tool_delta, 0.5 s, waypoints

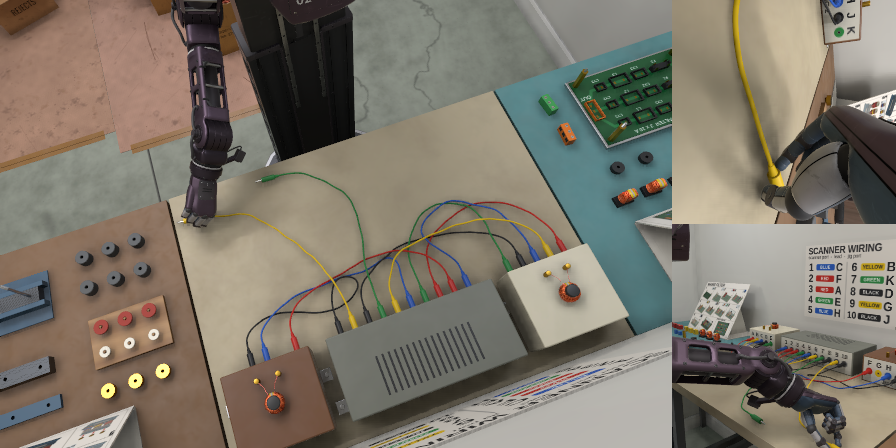R -357 954 384, -59 79 -15, 24 0 -97, 8, tips 12 25 104, 13 53 105, 5 37 62, -9 34 56, -18 33 50. Base. Camera 965, -5 93 36, 100 5 0

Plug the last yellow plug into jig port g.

R500500501500500500492t500506500i501492500m500499500r500500500l500500499 B500500500
